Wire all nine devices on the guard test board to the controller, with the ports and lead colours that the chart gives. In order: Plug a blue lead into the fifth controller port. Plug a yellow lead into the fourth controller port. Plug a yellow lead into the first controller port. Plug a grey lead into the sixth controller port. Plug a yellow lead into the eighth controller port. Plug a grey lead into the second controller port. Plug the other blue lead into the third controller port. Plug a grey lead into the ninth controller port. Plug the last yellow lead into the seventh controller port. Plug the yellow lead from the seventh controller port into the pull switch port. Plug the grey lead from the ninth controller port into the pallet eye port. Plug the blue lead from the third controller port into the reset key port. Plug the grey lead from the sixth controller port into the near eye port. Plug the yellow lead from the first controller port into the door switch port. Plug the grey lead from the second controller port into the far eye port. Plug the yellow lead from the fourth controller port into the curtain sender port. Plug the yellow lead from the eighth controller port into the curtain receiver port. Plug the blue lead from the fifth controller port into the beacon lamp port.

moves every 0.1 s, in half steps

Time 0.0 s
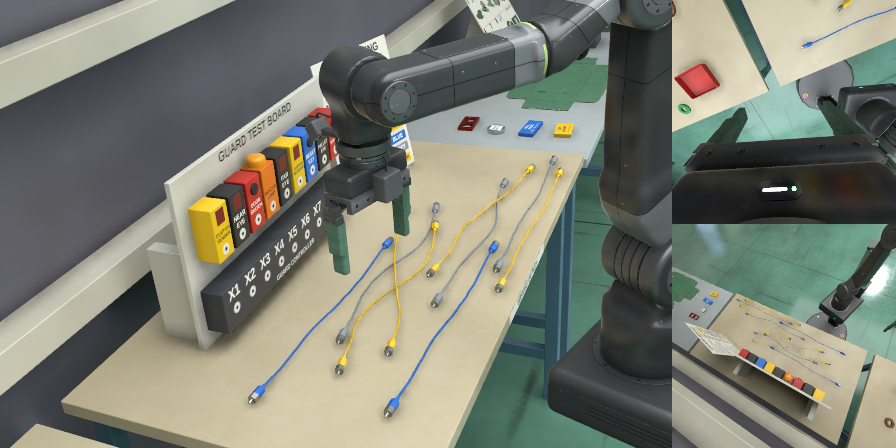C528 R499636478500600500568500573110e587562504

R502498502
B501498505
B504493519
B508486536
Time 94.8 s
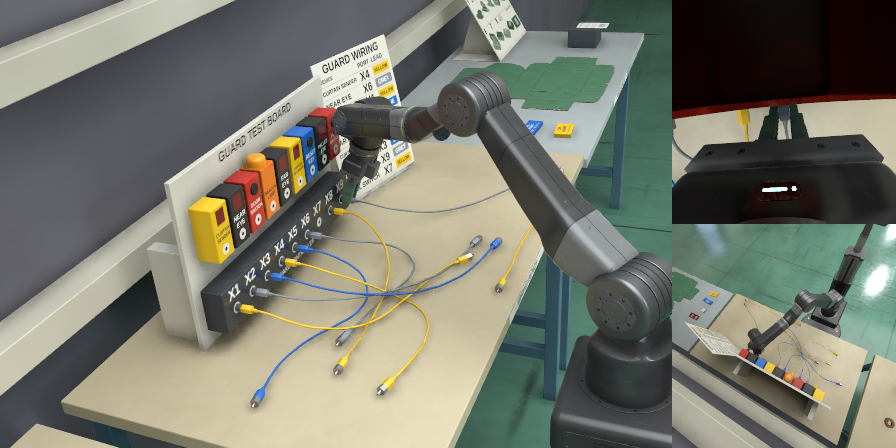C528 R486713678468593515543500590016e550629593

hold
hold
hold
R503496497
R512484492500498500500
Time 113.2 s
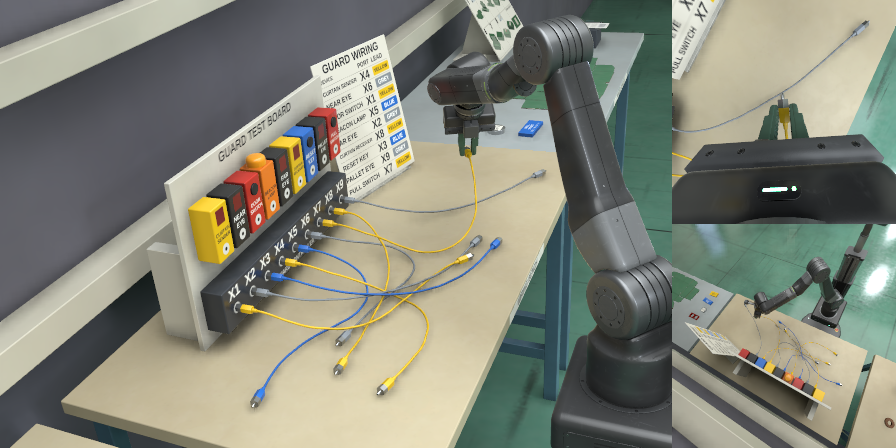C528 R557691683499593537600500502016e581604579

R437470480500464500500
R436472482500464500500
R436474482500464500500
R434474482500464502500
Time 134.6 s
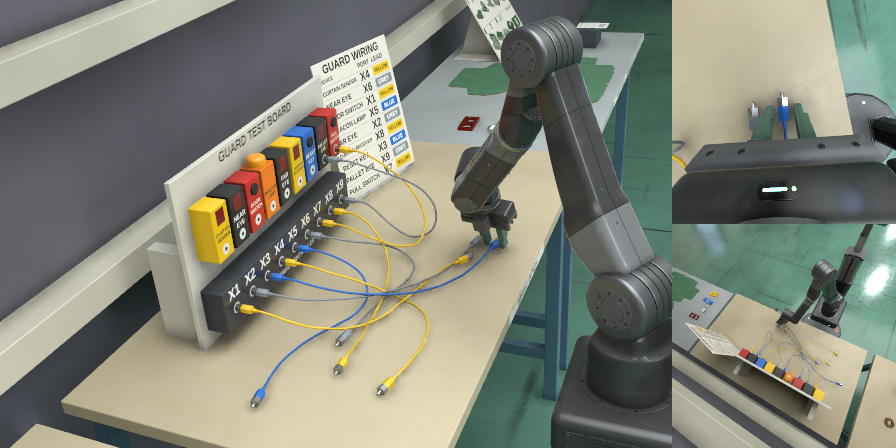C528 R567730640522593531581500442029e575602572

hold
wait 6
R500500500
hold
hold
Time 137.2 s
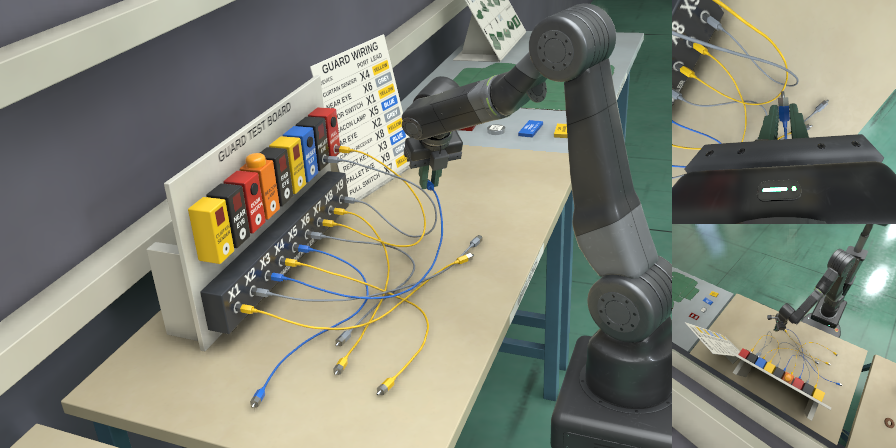C528 R530690642489593536596500529016e582594553

R436464502500464500500
R436466502500464500500
R434466504500464502500
R434468504500464502500
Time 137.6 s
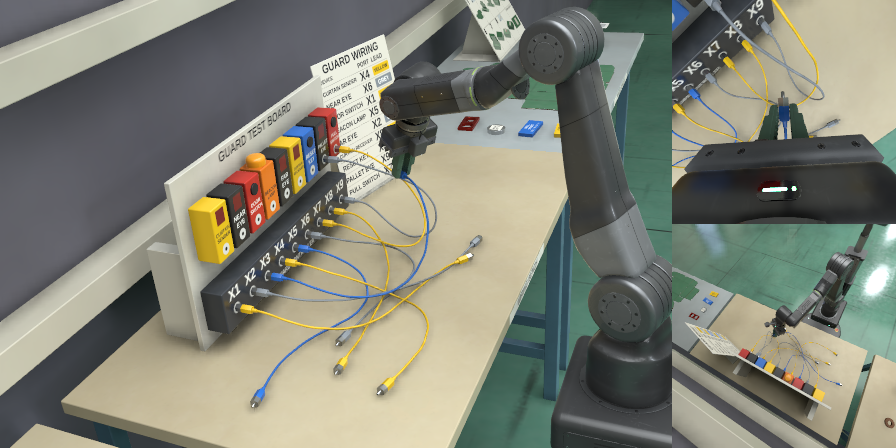C528 R517683643481593532586500551016e578595554

R434472504500464500500
R431474505500464500500
R431478505500464500500
R431480507500464502500
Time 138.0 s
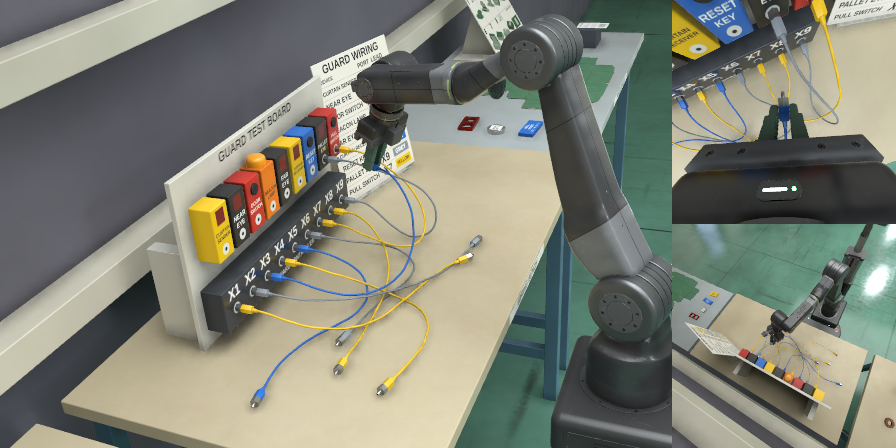C528 R499677644473593525566500575016e572598559

R430486509500464502500
R430496509500466500500
R436508513502470500500
R446516515502476502500
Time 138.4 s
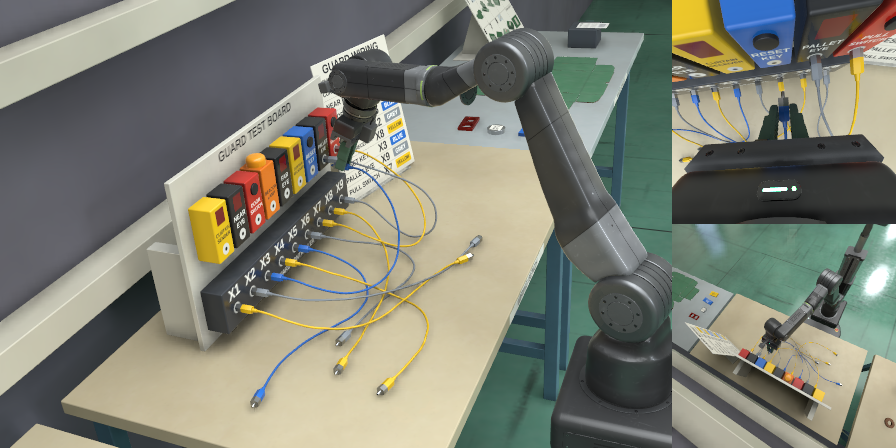C528 R484678647467593517546500589016e562605566

R463516512500486502500
R477512509
R489504504
R496500501
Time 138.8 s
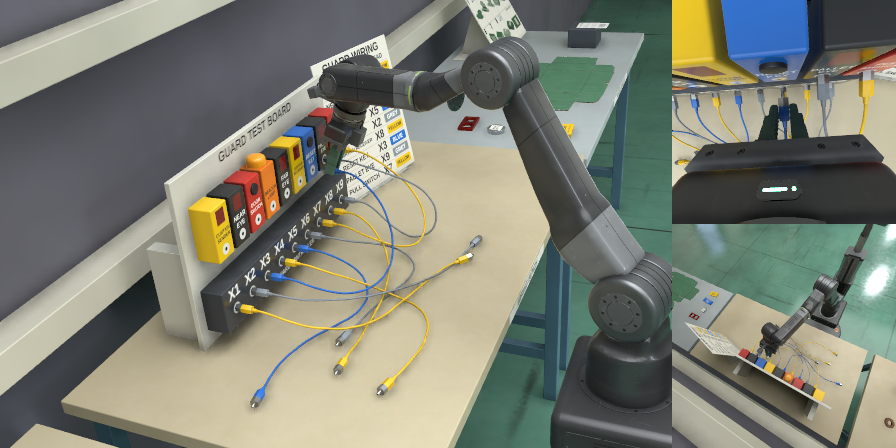C528 R480680649466593515542500591016e558609569

hold
hold
hold
R492498500
R481498502
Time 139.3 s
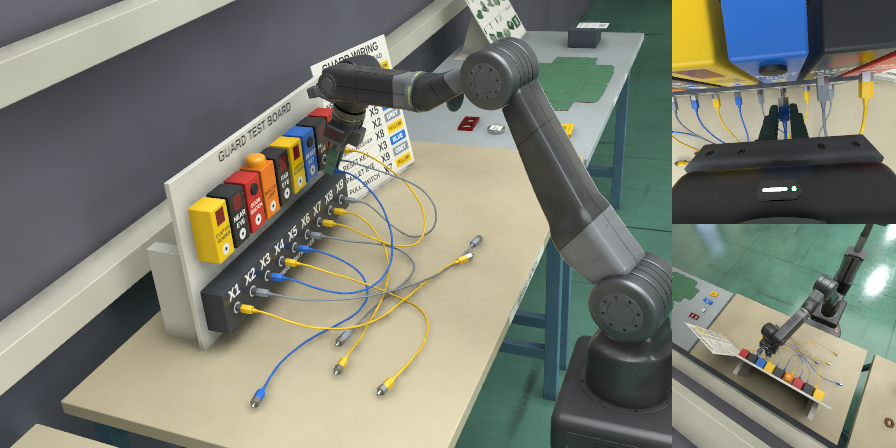C528 R479680650466593516542500591016e557609570

R479500504500498498500
R483498504
R487498503500500500500
R487498505
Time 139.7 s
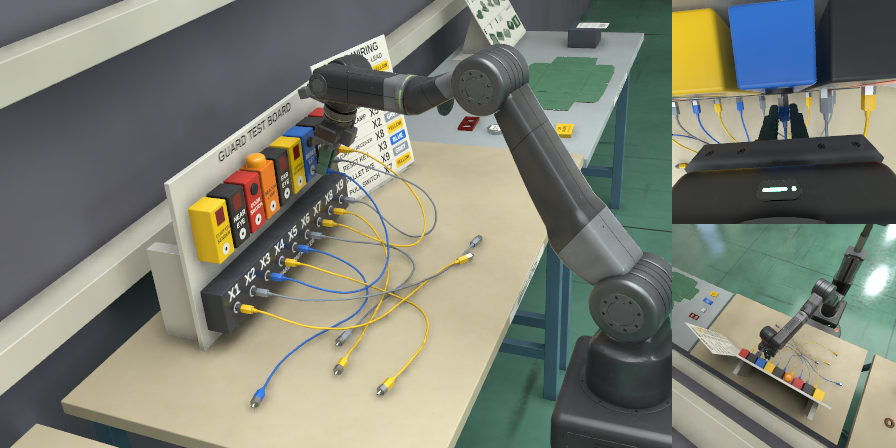C528 R475681651467593515542500591016e554612572

R484498507
R482498508
hold
hold
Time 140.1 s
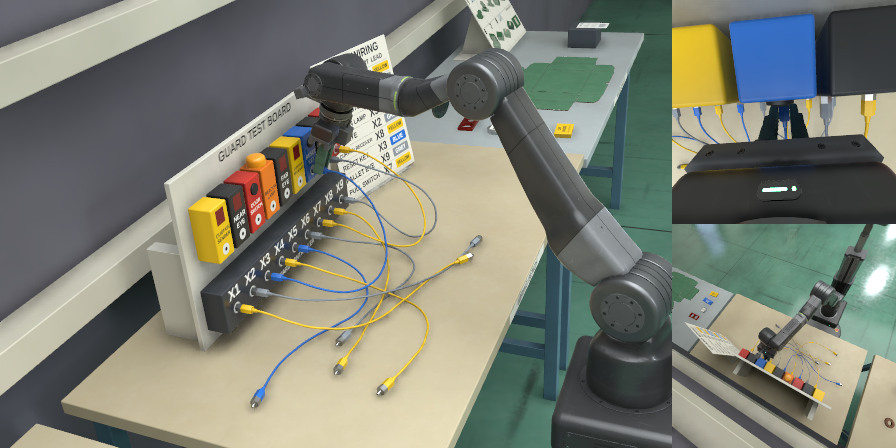C528 R473681651468594514542500591016e552614573

R498498500
R505498497
R507498495
hold
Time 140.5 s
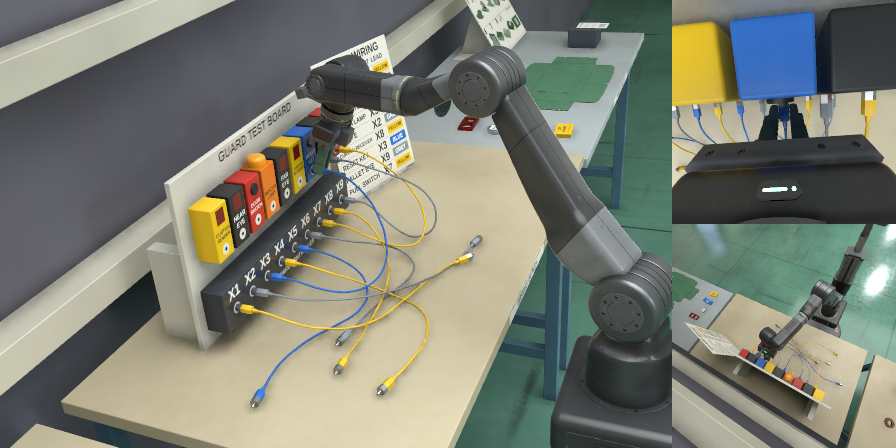C528 R473681651467593516542500591016e553612572

hold
R503496497500500500500
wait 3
R503496497500500500513
hold
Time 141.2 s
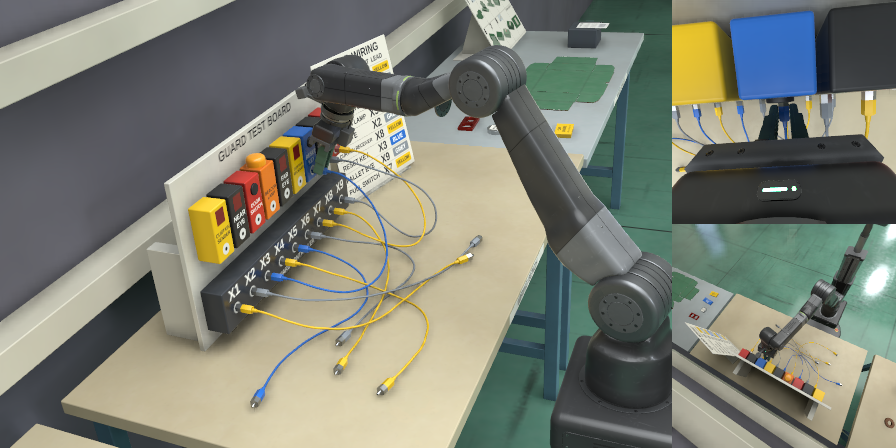C528 R473681651466593516542500591016e553612572

hold
hold
R502498498
hold
R505494495
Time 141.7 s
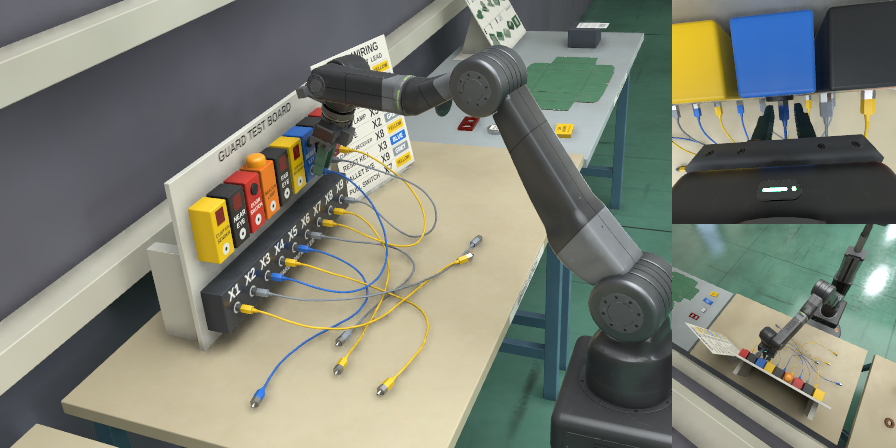C528 R474680651466593516542500591029e553612572

R517482489500498500500
R531468482500494500500
R543458471500484500500
R551458454500474500500
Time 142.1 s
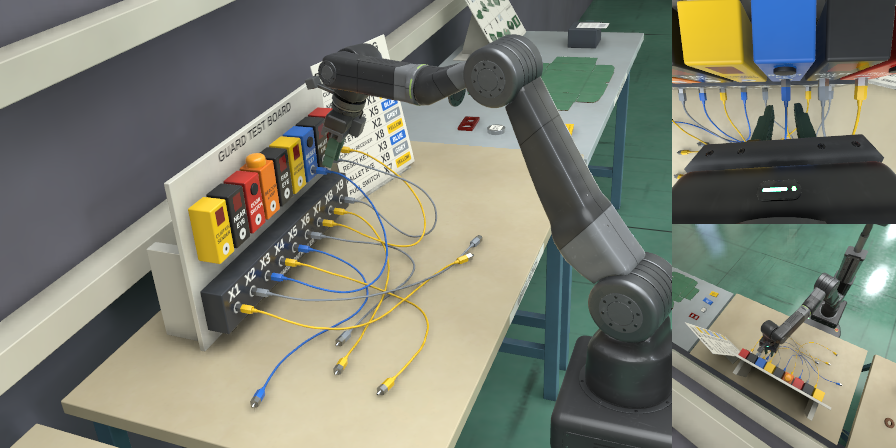C528 R481673646465593513534500594029e559607568

R551470433500468500500
R543484415500466500500
R530500402498466498500
R516512397498466498500
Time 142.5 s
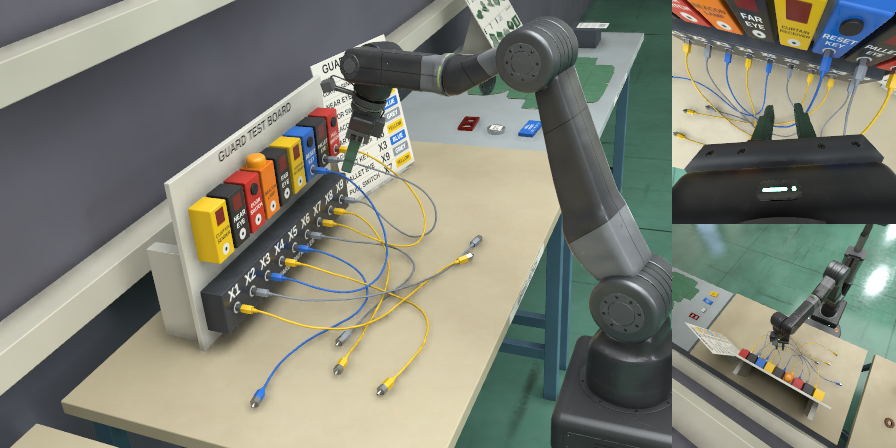C528 R489672628463593503509500600029e570599558

R504520397500464500500
R498524395500464500500
R492526396500464500500
R487530399498464500500
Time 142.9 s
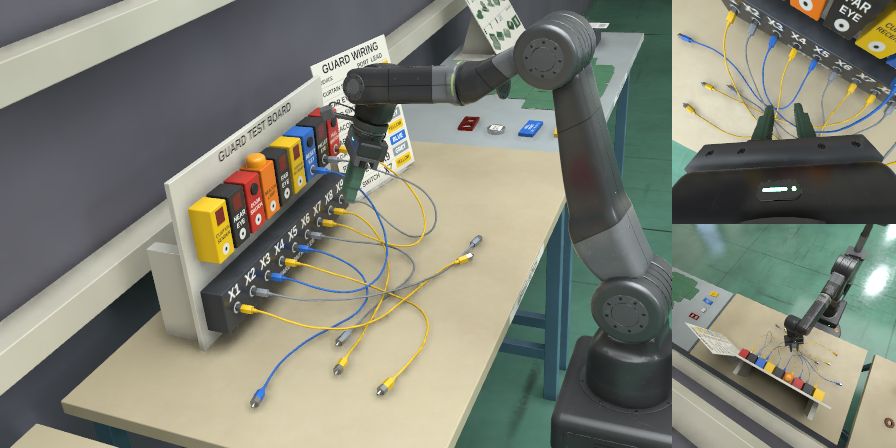C528 R488677608463593495485499599029e574595549

R485532400498464500500
R482536402500464500500
R482538404500466500500
R482540406498466500500
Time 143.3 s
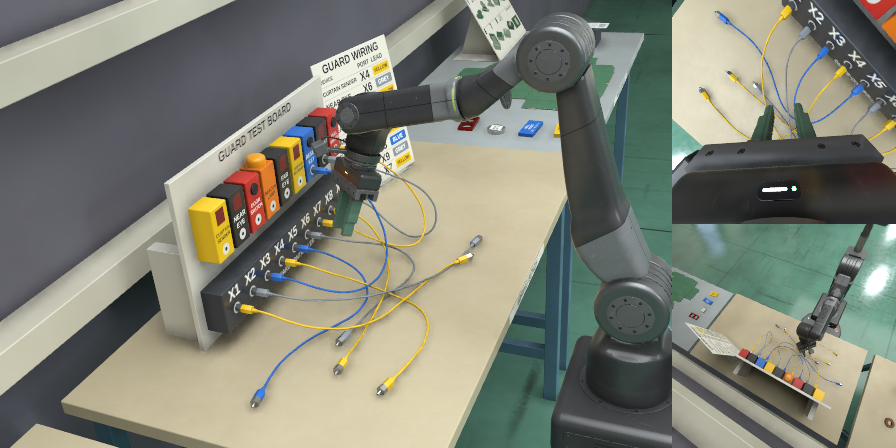C528 R484686584467593484456500590029e574594544

R479544407498464502500
R480550412500464502500
R481560418500464500500
R483568429500464500500
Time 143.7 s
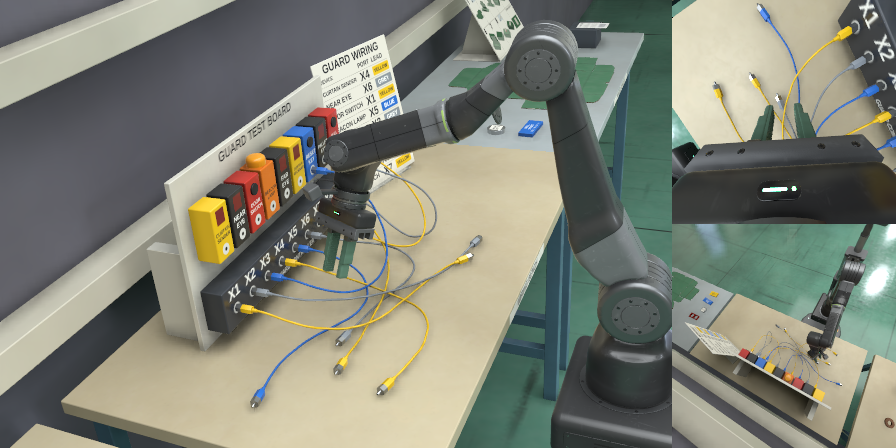C528 R479698565473593475433500574029e568596541

R483580445498464500500
R488586461498466500500
R494582478500472502500
R500566492500478502500
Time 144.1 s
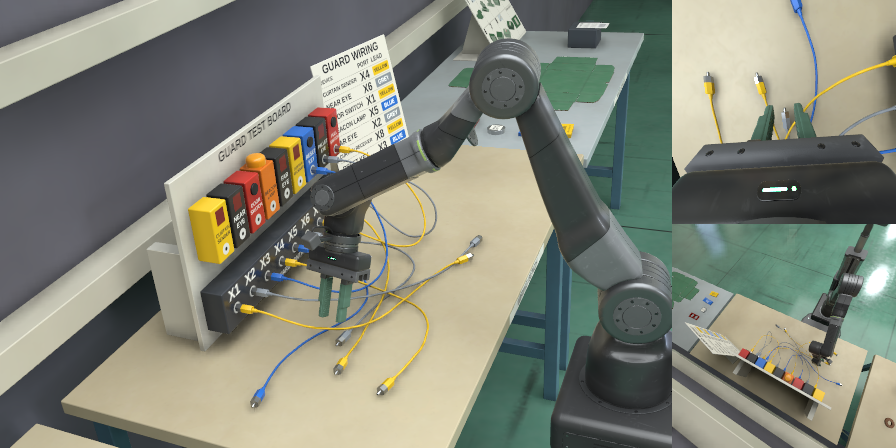C528 R477717557479593469417500556029e555602542

R502544498
R502526498
R502510498500500500500
R502502500
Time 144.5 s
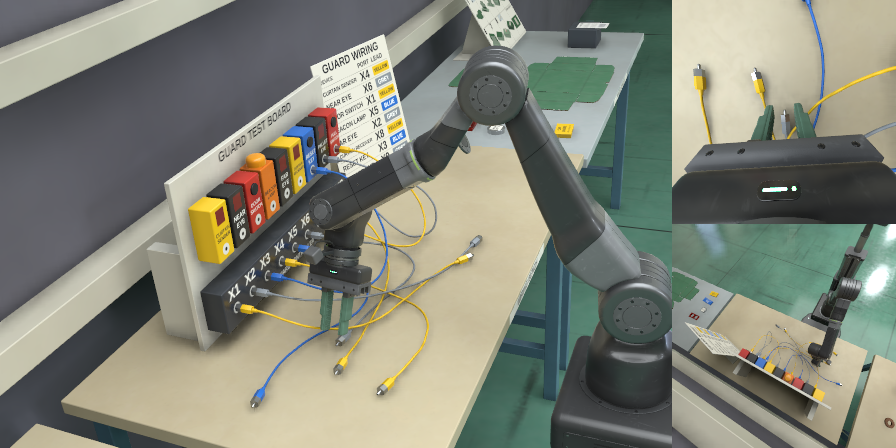C528 R477722557480593468416500554029e550605544

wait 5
R504500501
hold
R502498500
hold
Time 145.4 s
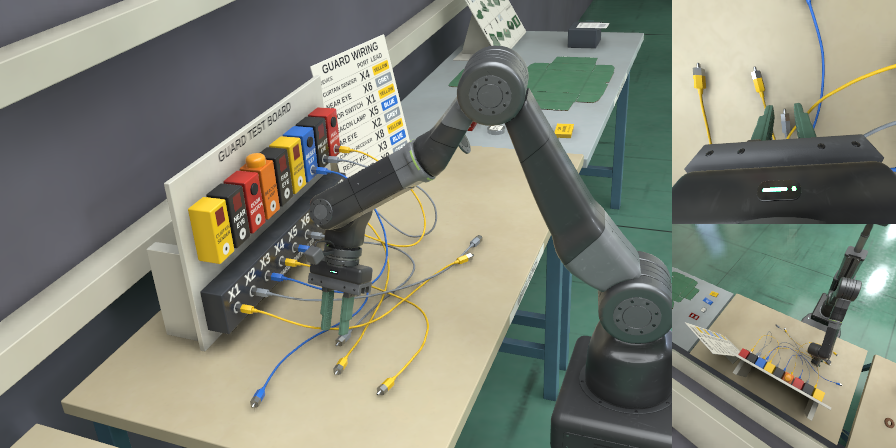C528 R477722557480593468416500554029e550605544

hold
R500512498500502500500
R500526500500504500500
R503532505
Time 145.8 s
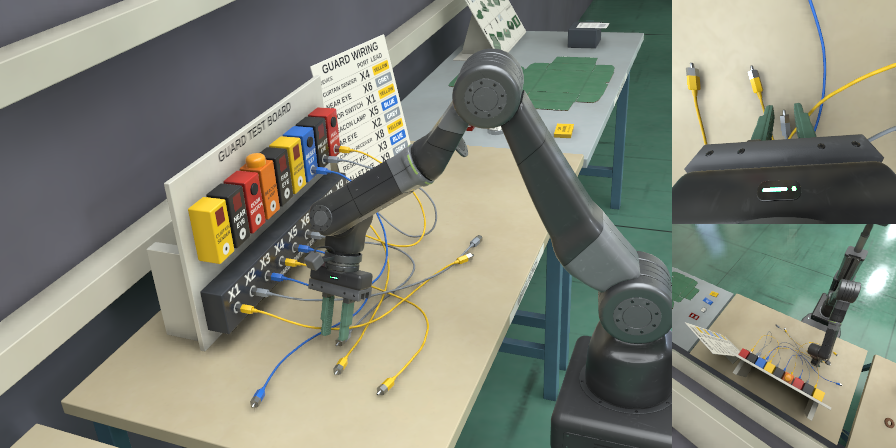C528 R477725557480593468416501555029e549606544

R508528510
R517516518
R519506525
R517502524
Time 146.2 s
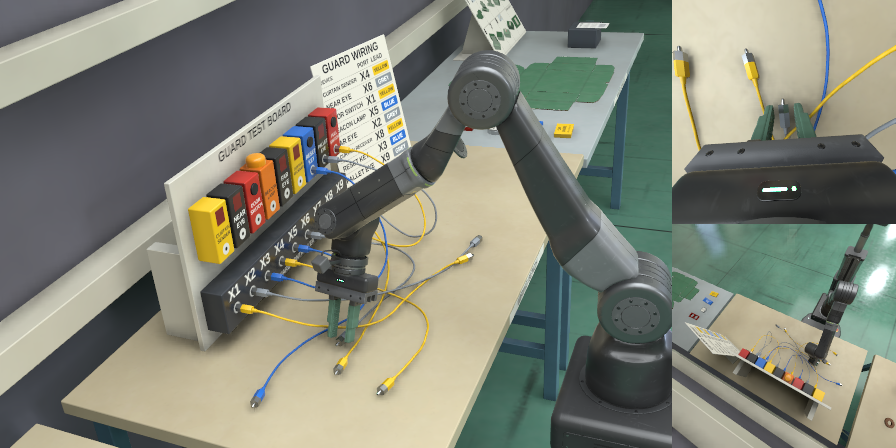C528 R480729562480593468416500555029e547607547

R513506517500502500500
R507506508
hold
hold
R502498498502500500472
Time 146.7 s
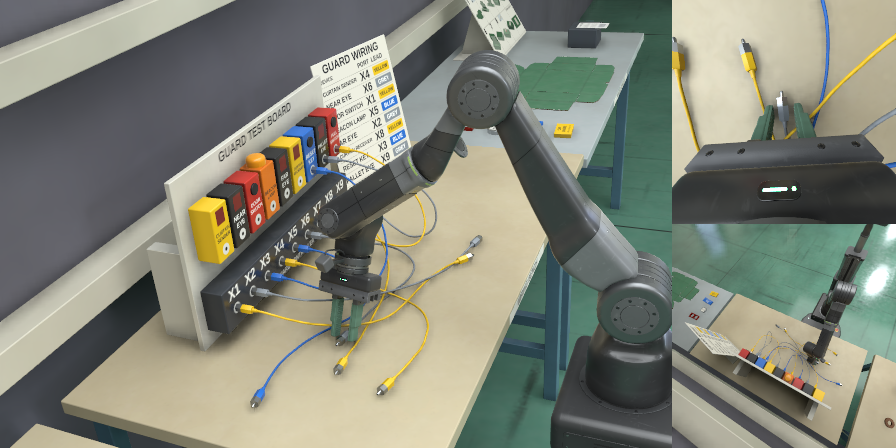C528 R481730564479593469417501556029e547607548

hold
hold
R502498500
hold
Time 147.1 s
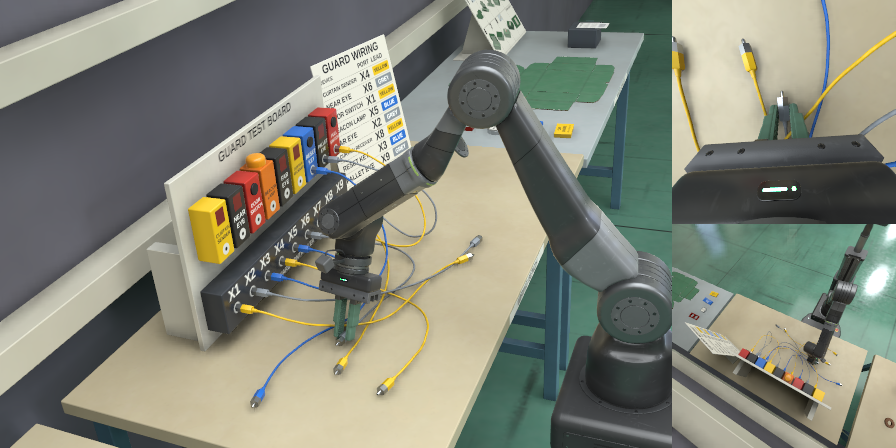C528 R481730564479593469417500556016e548607548

hold
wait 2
R502482500
R502462498500502500500
R505446497500512500500
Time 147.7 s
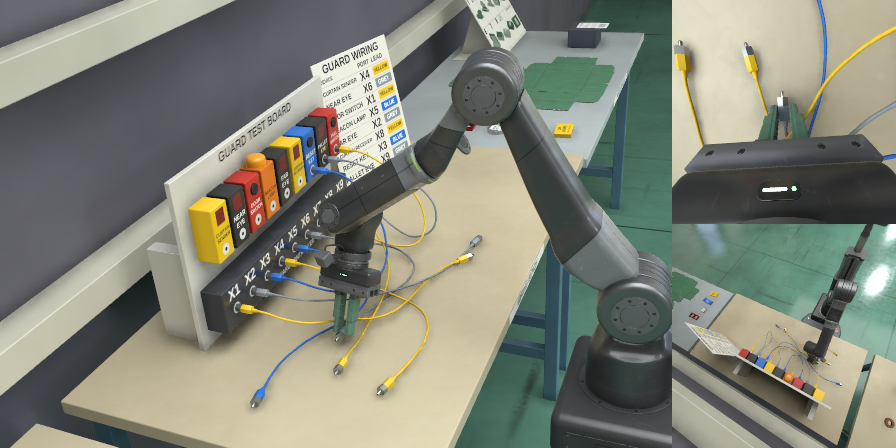C528 R481726564479593469417500556016e550606547

R505438495500522500500
R508438493500530500500
R508442493500534500500
R507442495500536500500
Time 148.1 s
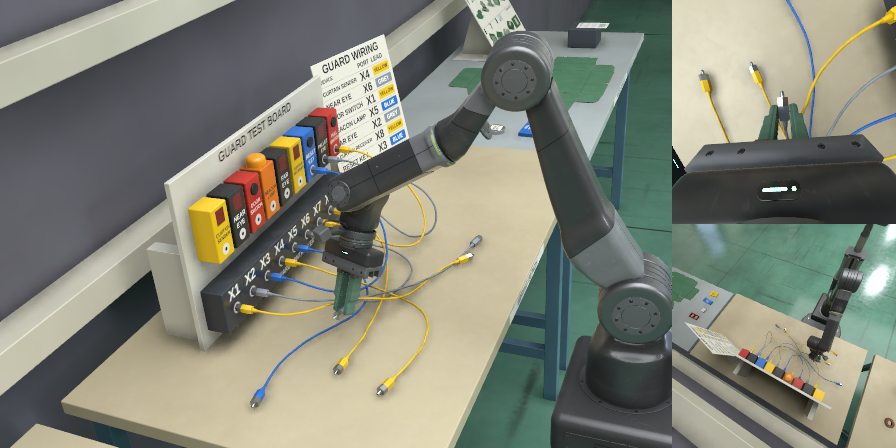C528 R482713562473593475431500573016e561599542

R505440497500536502500
R500440498500534502500
R493442503500534500500
R486444507500534500500
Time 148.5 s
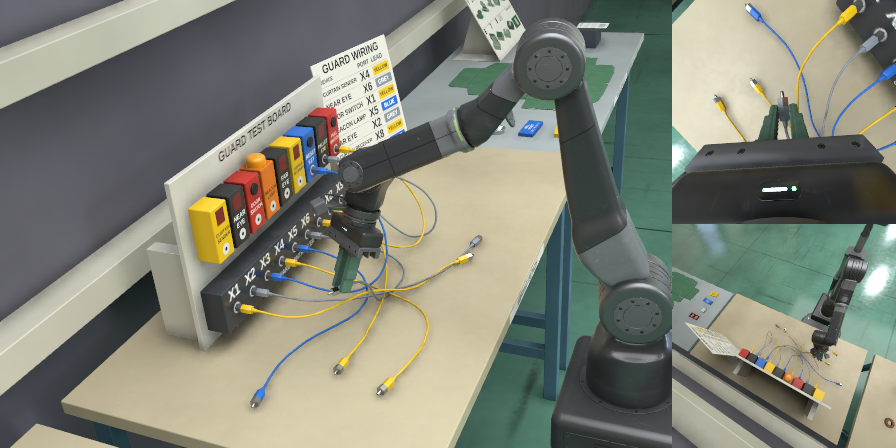C528 R482700562467593483453500588016e571595538

R481446512500536500500
R476448515500536500500
R471452518500534500500
R467456521500534500500
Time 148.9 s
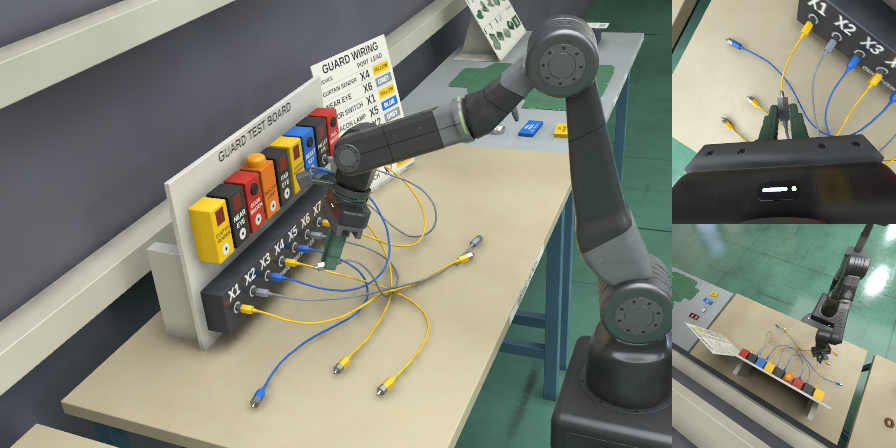C528 R476689566463593492478500598016e574593536

R464458523500536500500
R462462524500536500500
R460466524500534500500
R458470526500534500500
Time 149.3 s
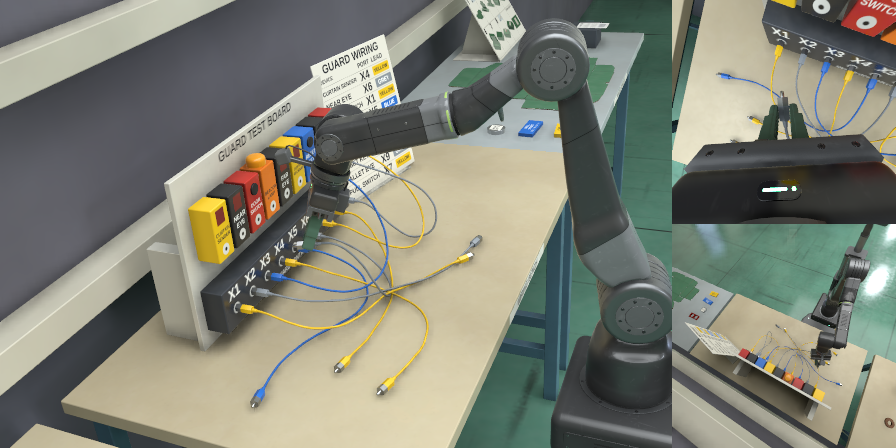C528 R469682570463593501502500600016e570595536

R455474527502536500500
R453482527502536502500
R451492526500534502500
R454504525500530500500
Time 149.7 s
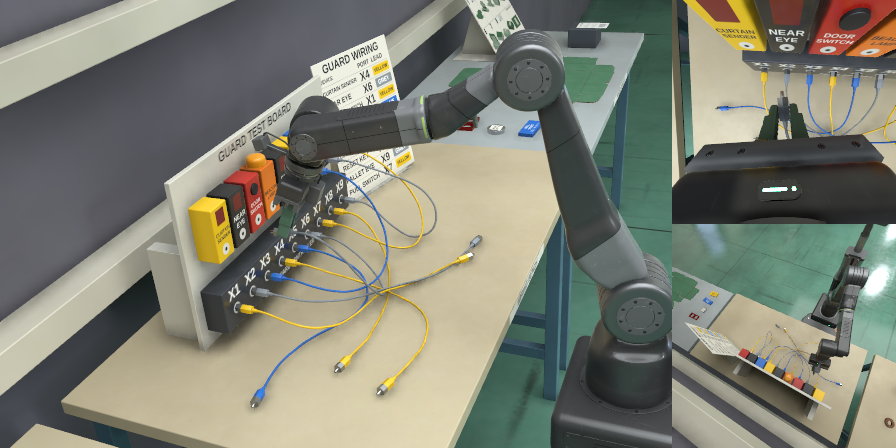C528 R457677577465593512532500595016e561599537

R456514523502524500500
R468514517
R481510510500504502500
R492504507
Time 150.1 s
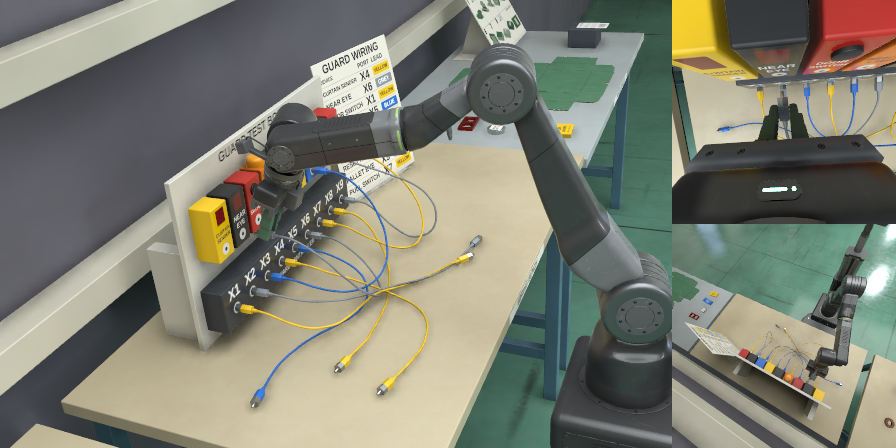C528 R449680581466593516543500591016e553603539

R497502503
R500500500
hold
hold
hold
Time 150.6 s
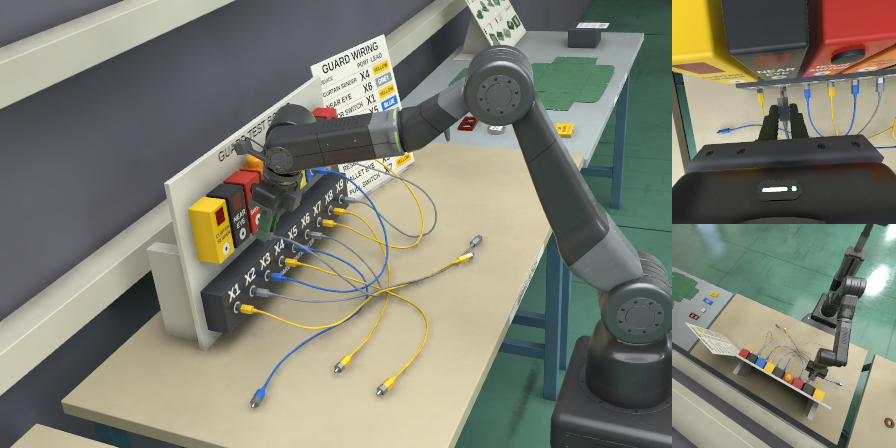C528 R448681581466593516543500590016e552603539

R489498502500502498500
R478498506
R478500507500502500500
R484498509
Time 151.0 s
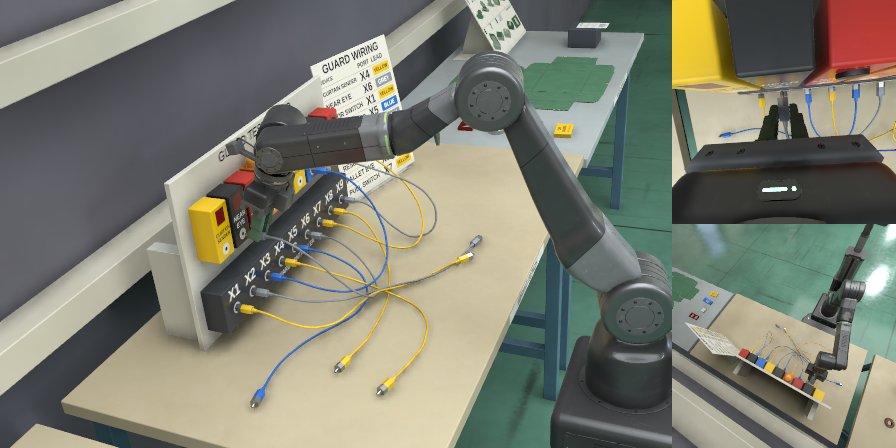C528 R444681582467593516544500590016e548606540

R488498508
R488498508500500500500
R484498509
R482498508
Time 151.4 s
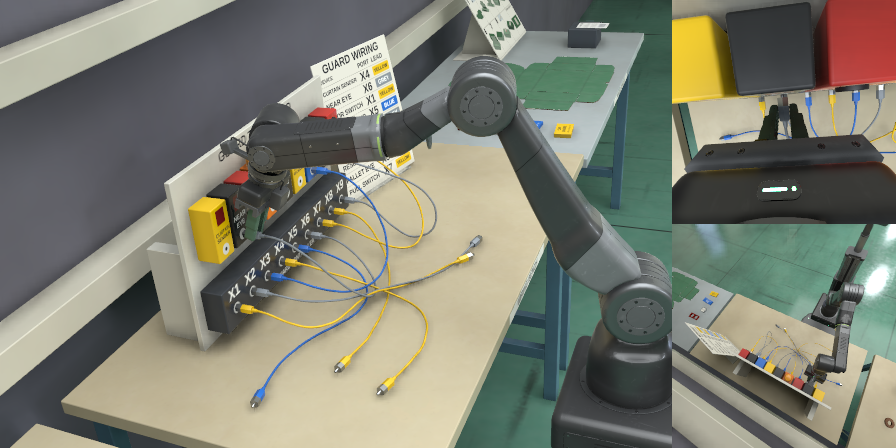C528 R442681583469594516544500590016e545608541

hold
hold
R500498502
R504498499
